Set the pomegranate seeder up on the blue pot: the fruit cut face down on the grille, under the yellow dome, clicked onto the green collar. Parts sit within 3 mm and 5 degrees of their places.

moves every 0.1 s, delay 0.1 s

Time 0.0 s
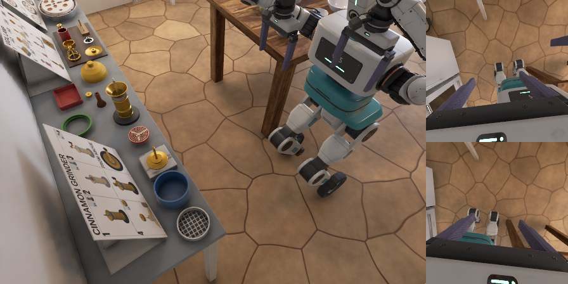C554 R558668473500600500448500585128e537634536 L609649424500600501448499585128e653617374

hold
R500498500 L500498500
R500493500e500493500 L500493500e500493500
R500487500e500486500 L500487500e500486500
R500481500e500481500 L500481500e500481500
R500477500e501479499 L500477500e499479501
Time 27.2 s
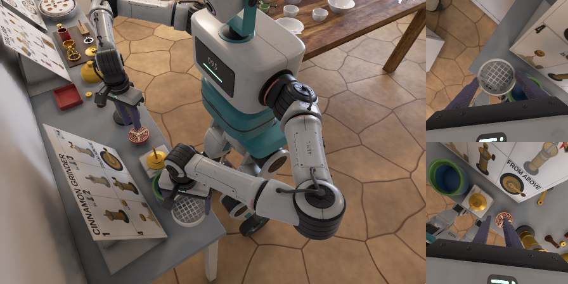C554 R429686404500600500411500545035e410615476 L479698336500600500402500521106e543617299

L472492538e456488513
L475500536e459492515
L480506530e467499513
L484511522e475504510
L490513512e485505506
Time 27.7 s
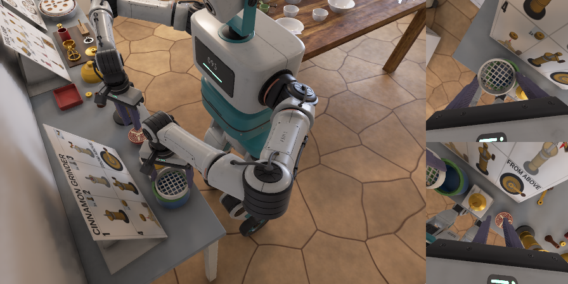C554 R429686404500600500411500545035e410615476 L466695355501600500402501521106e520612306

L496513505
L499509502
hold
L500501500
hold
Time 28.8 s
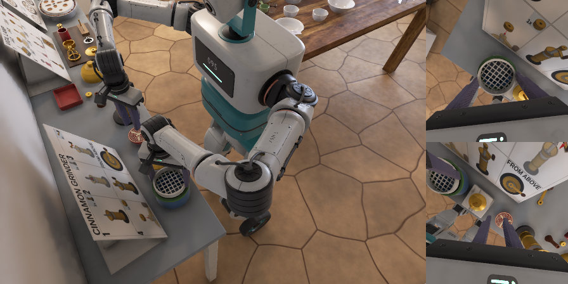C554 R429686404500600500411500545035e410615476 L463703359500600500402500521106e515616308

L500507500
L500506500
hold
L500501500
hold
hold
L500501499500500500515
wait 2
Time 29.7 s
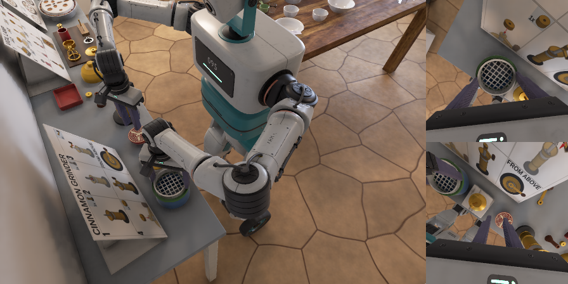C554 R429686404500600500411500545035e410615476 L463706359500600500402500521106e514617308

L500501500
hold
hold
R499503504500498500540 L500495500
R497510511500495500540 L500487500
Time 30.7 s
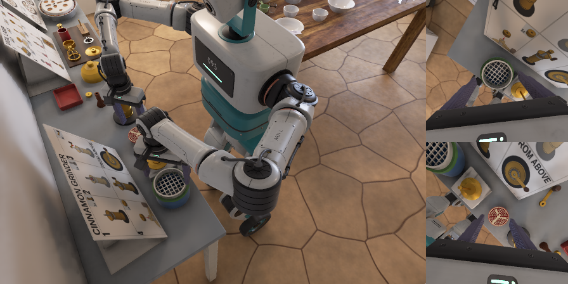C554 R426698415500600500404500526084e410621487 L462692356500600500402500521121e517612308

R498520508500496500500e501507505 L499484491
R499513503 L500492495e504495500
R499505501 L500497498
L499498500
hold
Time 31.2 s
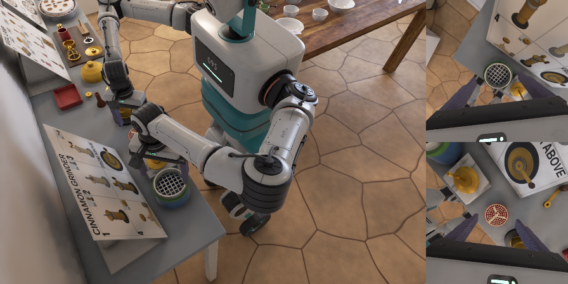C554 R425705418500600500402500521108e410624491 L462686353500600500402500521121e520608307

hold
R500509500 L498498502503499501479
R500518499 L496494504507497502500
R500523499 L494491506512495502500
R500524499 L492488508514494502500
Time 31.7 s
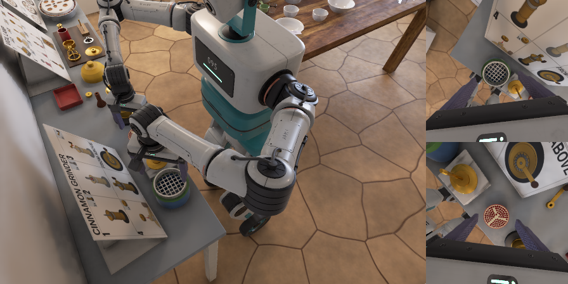C554 R425711418500600500402500521108e410626490 L460684354498600508402497518120e522609306

R500521501 L490487509515494503500
R500515501 L490486510516494503500
R500508500 L490485510517494503500
R500504500500500500460 L490485509517494503500
R500501500500500500460 L489485510517493504500
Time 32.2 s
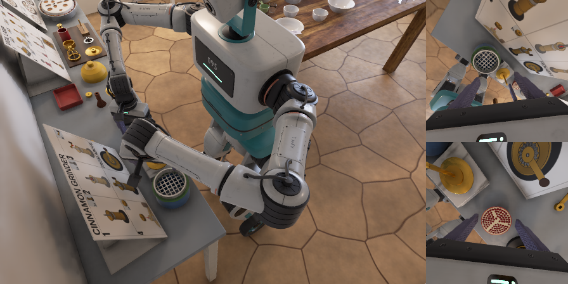C554 R425719418500600500402500521108e409630489 L455676359491593536401488504100e528615302

R500500500500500500460 L489485510516493504500
R500500500500500500462 L490484509516494503500
L490483509517494503500
L489483509517494503500e508510497
L489484508516494503500e509510497
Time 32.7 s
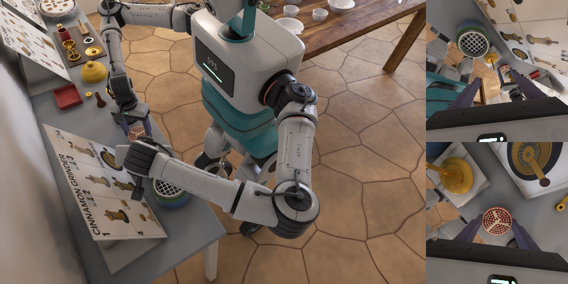C554 R425719418500600500402500521082e409631489 L449667365479576561402484487100e534621300

L489484508516493503500e510510497
R500498500 L490483508517493503500
R500489499 L490482508517494503500
R501476498499500499500 L490483507516494503500
R501464495497502495500 L490483507516494504500
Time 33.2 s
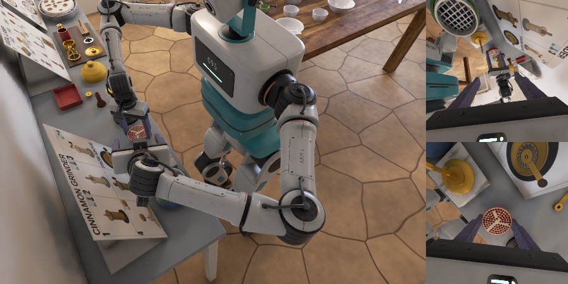C554 R425716418500600500402500521082e409630489 L443658369467553578406485470100e538627299

R502458492494504491500 L489483507517494504500
R502461489492506488500 L489482506517494503500
R502468487490506486500 L489481506517493503500
R502473487490506485500 L489481506516493503500
R502476488490507486500 L490482506516494503500
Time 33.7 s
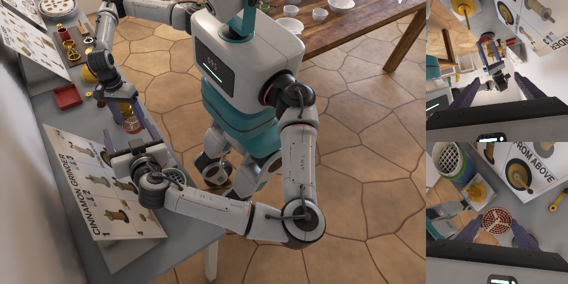C554 R426696413520597485407524528082e411626497 L437648373455524586411492455100e541636298

R502477487490507486500e504501513 L491484505515494503500
R502477487490507486500 L492486504514495503500
R502476487490507486500 L494489501510496502500
R502476487490507485500 L496494501507497501500
R502476488490506485500 L498497501
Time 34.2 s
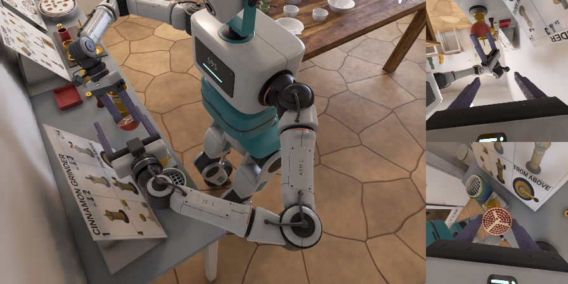C554 R427683405541583463422553532082e413627503 L433640374446502584416500446100e542644299

R501476487490506486500 L499498501
R501476487490507486500 L500499501
R501475487490507486500
R500474487490507486500
R500474488490507485500e502505504
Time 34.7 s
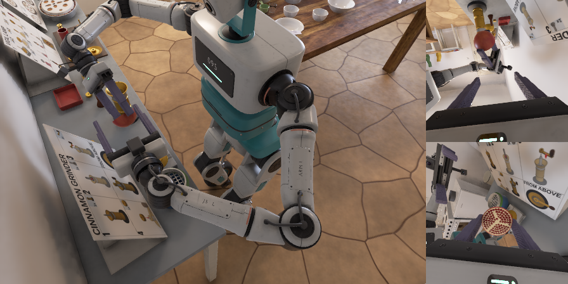C554 R428669398555561443443578528082e415632507 L433640375445500584416501445100e542645299

R500474488490506485500e502505504
R499474488490506486500e502505504
R499474488490507486500e502509503
R499473488490507486500e503517503
R499474488490507486500e504520504
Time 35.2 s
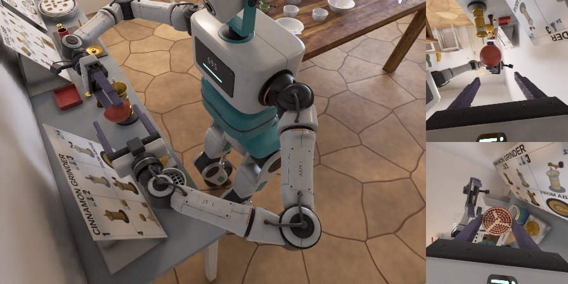C554 R428655391560532427470594517082e416635509 L433640375445500584416501445100e542645299

R498474489490507485500e504521502
R498475490491506486500e504520501
R499478491492505488500e504518501
R500484493493504491500e503514500
R499490496495503494500e503511500
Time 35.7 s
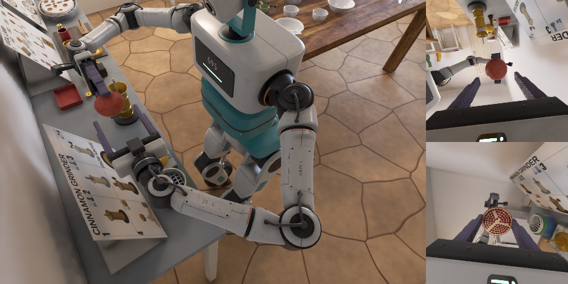C554 R427642386556505417496600503082e418646510 L433640375445500584416501445100e542645299

R499494498e502507500
Re501505499 L500500500
R501499499
hold
hold
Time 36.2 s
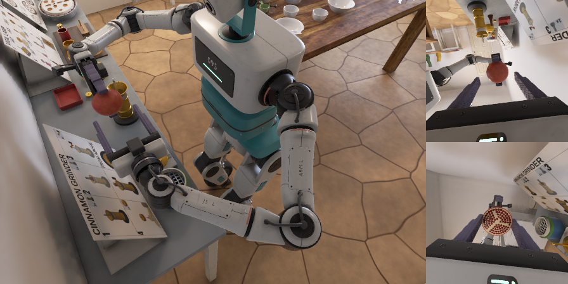C554 R427640385554501416499600500082e419649510 L433640375445500584416501445100e542645299

hold
L495499506
L490499513
L487500517
L487500518
L490499515e487498502
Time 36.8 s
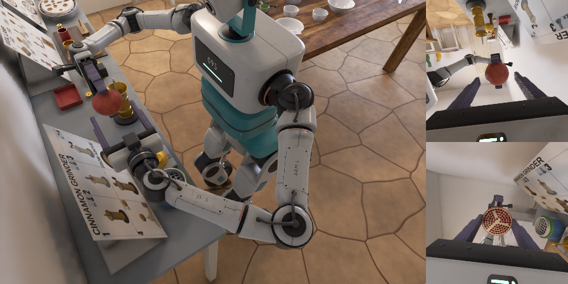C554 R427640385554501416499600500082e419649510 L429640380446500584416501446100e537646300

L493500511e489497502
L496500507e494498501
L498500503
hold
hold
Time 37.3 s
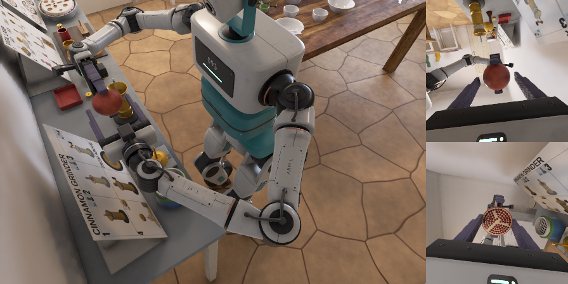C554 R427640385554501416499600500082e419649510 L425640385445500584416501445100e532645301

L500500500500500501460
L500500500500500501460
L500500500500500500460
hold
hold
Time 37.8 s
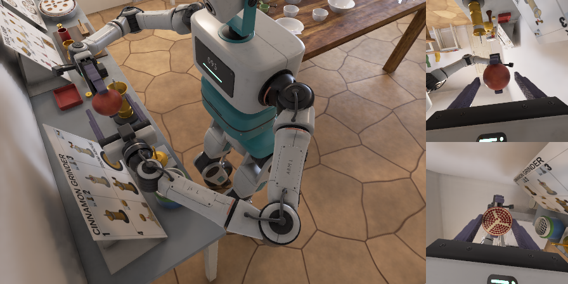C554 R427640385554501416499600500082e419649510 L425640385445500584416500445100e532645301

L500500500500500500467
hold
L500500500
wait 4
R500500500500500500522
hold
hold
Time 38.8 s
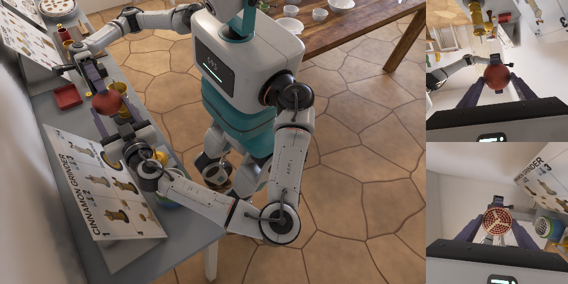C554 R427640385554501416499600500082e419649510 L426640385445500584416500445077e532645301

hold
hold
hold
R497500505
R491500514e505503508
R484501525501500500460e508506512
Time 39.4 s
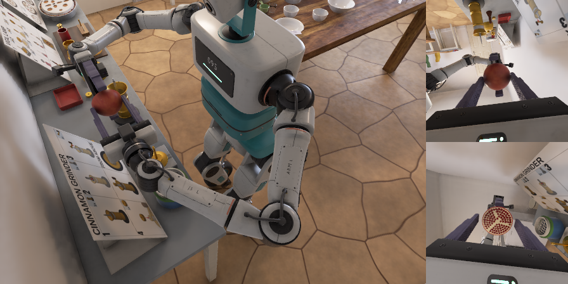C554 R426640385554501416499600500104e419649511 L425640385445500584416500445077e532645301

R479504535502500501460e511506516
R476509541505500504460e511504516 L501502499498500499500
R475514543510499506500e509501513 L504507497495501497500
R476519544513499508460e506495511 L508512496491502496500
R476521544514500509475 L512516494487502494500
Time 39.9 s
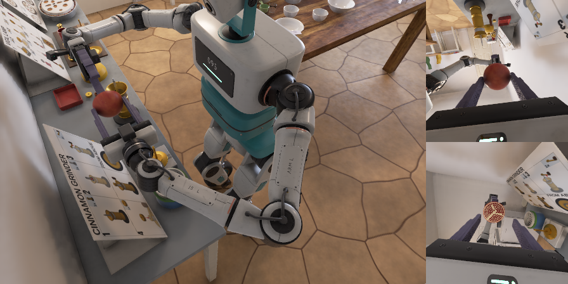C554 R415643405553510416494599509081e424651519 L426641385446504584416500446077e533643301

R475521545515500510500 L514520493485502493500
R475521546515499510500 L514521491484502492500
R475521546516499510500 L515522490483503492500
R476521546516500510500 L515521491483503492500
R476521547515500510500 L515521491484502492500
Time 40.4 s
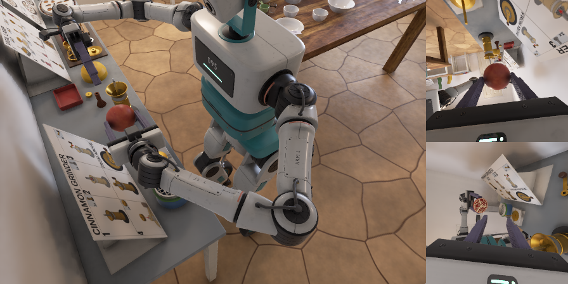C554 R401655430549542424477591535056e427644524 L434652380452534581413496450077e536629299

R476521547515499510500e500488503 L515521490484502492500
R475521547516499510500e500489502 L515521490483502492500
R475521547516500510500e499491501 L515520490483503492500
R475520548515500510500 L515520490483503492500
R475520548515500510500 L515520489484502492500e493476507
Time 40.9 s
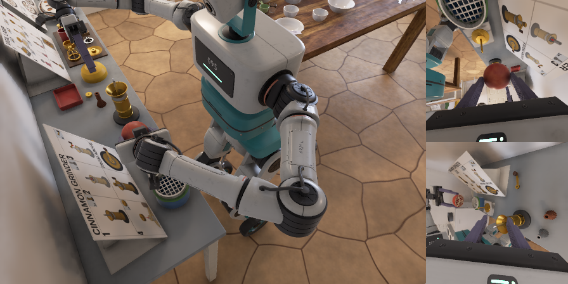C554 R388666455539570439462572558056e427639526 L442664375463565567411494456077e536617300

R474520548516500510500 L515520488484502492500e493478507
R473520548516500510500 L515519488483503492500
R473519547516499510500 L515519489483503492500
R473520547516499510500 L515518489484502492500
R474520547516500510500 L516518488484502492500
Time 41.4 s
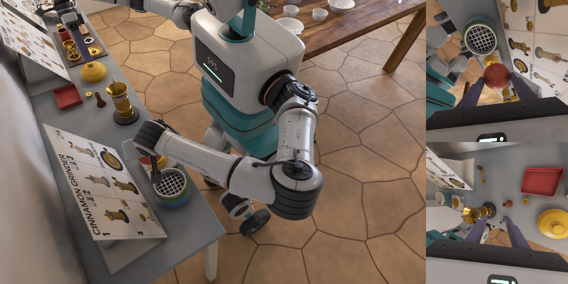C554 R374677482525589462452545575056e427637526 L450675368477587544408495462077e531606304

R474519548516500511500 L516518488483503492500
R474519547515500511500 L516519488483503492500
R475519544514500510500 L515520488484502492500e482484515
R477519539513500508500 L514521489485502493500
R481518531511499507500 L512522490487502494500
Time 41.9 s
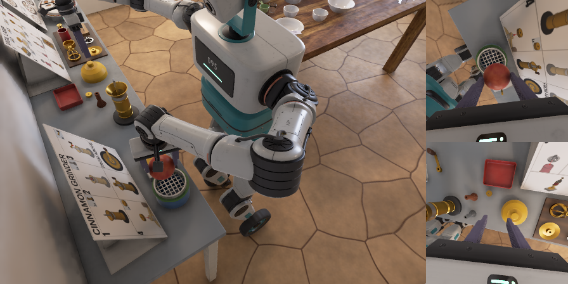C554 R361687507508599488447514583056e427636527 L459686362492599515406498467077e523598310

R486518521508499506500 L509522493491501495500
R492517512505500504500 L505519497495501497500
R497512505 L502513499
R499505501
L500501500
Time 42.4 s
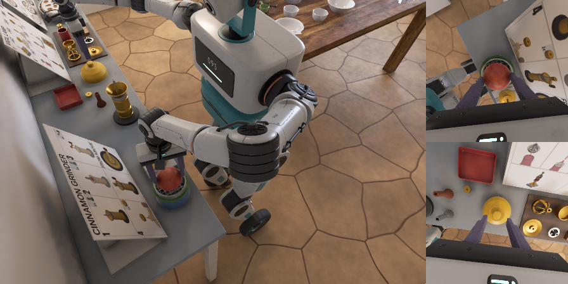C554 R354696518500600500446500584056e428638527 L463696358500600500405500470077e515597315

L500500500
hold
hold
R500500500 L500507500
L500513500
L500513501
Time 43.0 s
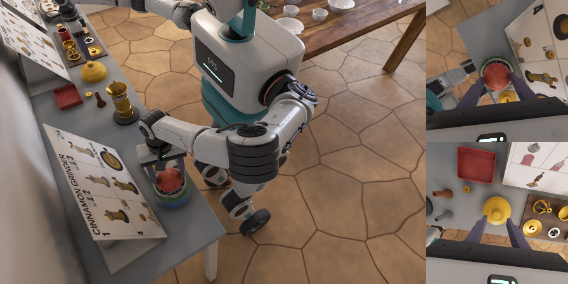C554 R354696518500600500446500584056e428638527 L463698358500600500405500470077e515598315

L499509501
L500507500
L500505500
hold
L500500500
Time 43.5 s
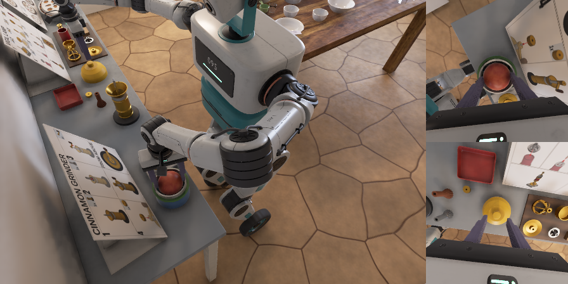C554 R354696518500600500446500584056e428638527 L463703359500600500405500470077e513601315

L500500500
hold
L500500500500500500515
hold
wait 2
R500502500 L500498500
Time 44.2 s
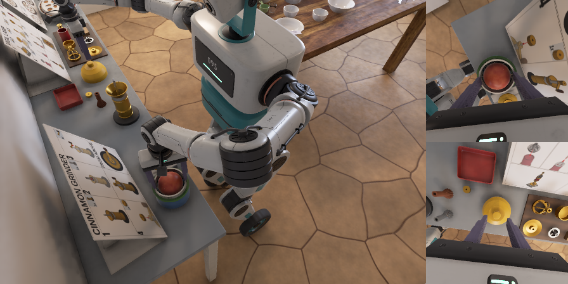C554 R354696518500600500446500584056e428638527 L463704359500600500405500470092e512601315

R499509499 L501490499
R499516499 L502480496
R500523499 L508475486e522487494
R500525499 L515474475
R500521499 L520480465
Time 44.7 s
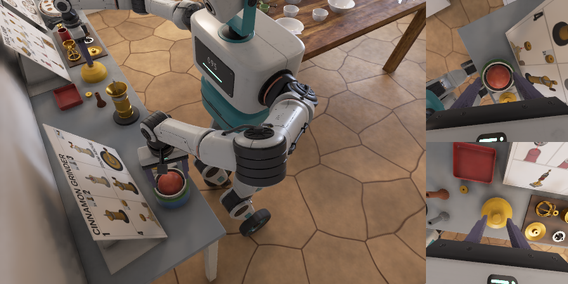C554 R354705518500600500446500584056e428639527 L465695354499600500405499470092e518597313

R500514500 L523487459
R500508500 L525492457
R500504500500500500460 L526494457e545517484
R500501500500500500460 L525496456e544522486
R500500500500500500460 L524497456e542526489
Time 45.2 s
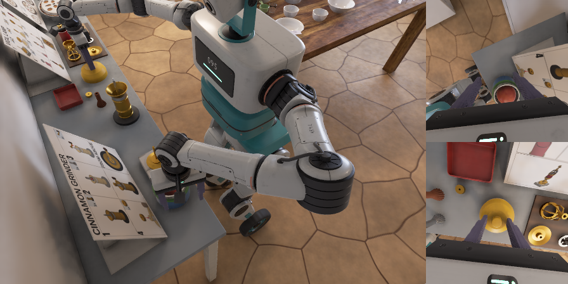C554 R354710517500600500446500584056e428641527 L478688332499600501405499470092e543601303

L524497456
R500500500500500500477 L524497457
L522496460
L519497465
L514498474
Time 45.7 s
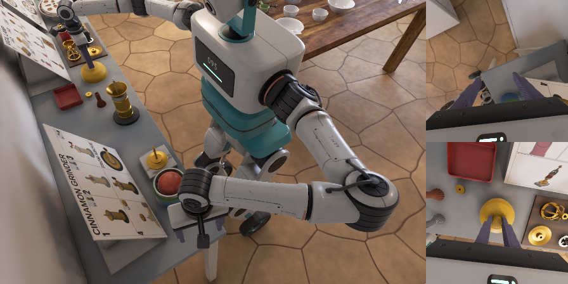C554 R354710517500600500446500584028e428641527 L491686309499600501405499470092e564613300

R500498500 L509498484
R500488501 L504498493
R500476500
R500464496 L500500499
R501456490
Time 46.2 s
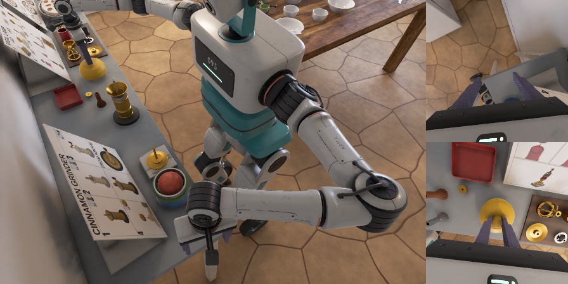C554 R354703517500600500446500584028e428640527 L494686303499600500405500470092e569615301

R504455480
R505459470e494490494
R506466461e493493491
R508473456
R508477453
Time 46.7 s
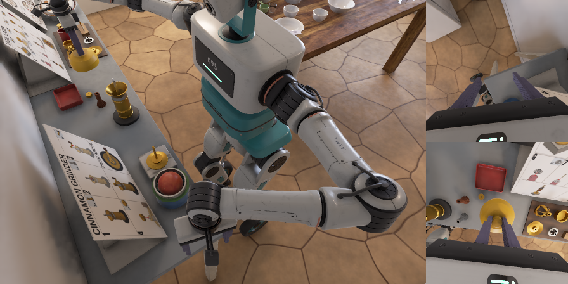C554 R357681502500600500446499584028e425635524 L494686303500600500405500470092e569615301

R508479453
R508478452
R508478451e487491479
R509480452500500500500e488483481
R512482452e491483482 Le499499500
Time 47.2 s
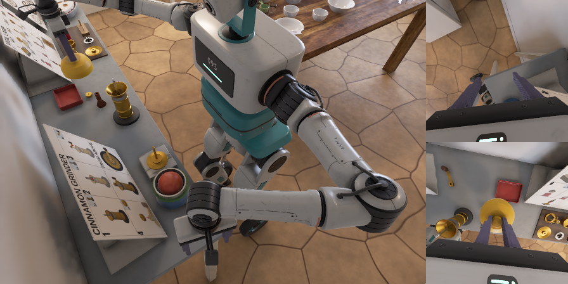C554 R361669475500600501446499584028e418633514 L494686303500600500405500470092e569615301

R516484452e492485482
R519487453e492487481
R523490455e494487484
R528492456e497486488
R531494458e498482489
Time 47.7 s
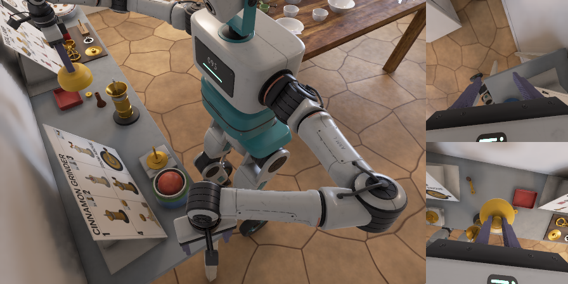C554 R371662450499600501446499584028e414625504 L494686303500600500405500470092e569615301

R533497460e498482488
R536499461e499481488
R537501463e498487486
R538501464e496494481
R538501464e496495479
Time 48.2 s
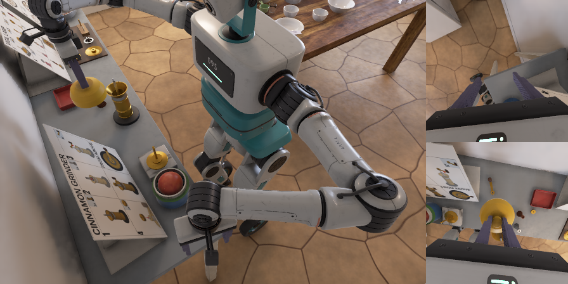C554 R391661428499600501446499584028e413616497 L494686303500600500405500470092e569615301

R538501464
R538501464
R538502464
R537502463
R537502463e501493465
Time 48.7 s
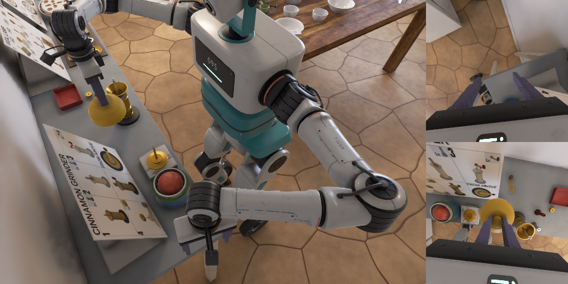C554 R411662408499600501446499584028e410614482 L494686303500600500405500470092e569615301

R538502464e503492464
R538501463e505494463
R538502463e508495460
R537502462e511495459
R537500462e514494458
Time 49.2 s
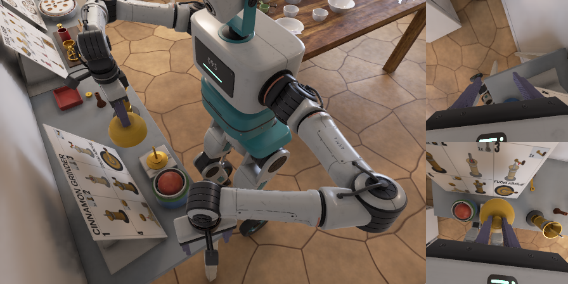C554 R432663387500600501446499584028e413610461 L494686303500600500405500470092e569615301

R538500463
R538501463
R538503463
R537505465
R533517470
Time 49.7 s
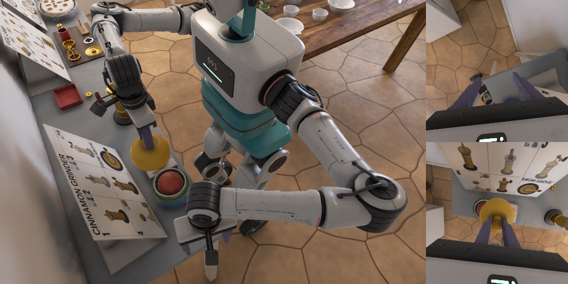C554 R453664367500600501446499584028e423608437 L494686303500600500405500470092e569615301

R526530476e516511475
R514538485e507515486
R504539494e499518495
R501531499
R500520500
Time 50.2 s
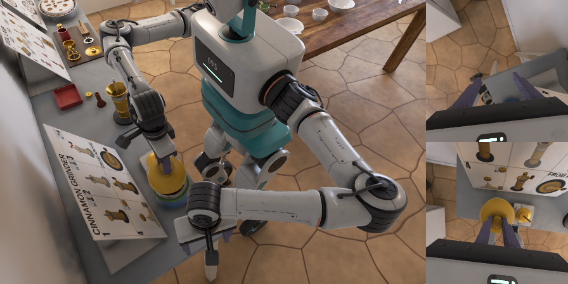C554 R463682358500600501446499584028e430615425 L494686303500600500405500470092e569615301

R500511501
hold
hold
R500500500
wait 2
R501505500
